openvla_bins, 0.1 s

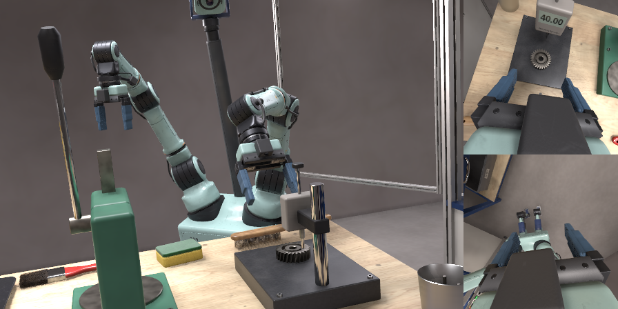R -358 -87 1560, 8 98 16, -86 -1 50, 94. L 88 85 1089, 26 83 -49, -95 13 -28, 94. Camera 422, -8 -98 -16

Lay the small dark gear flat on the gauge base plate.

128 128 128 128 128 128 255 128 128 128 128 128 128 255
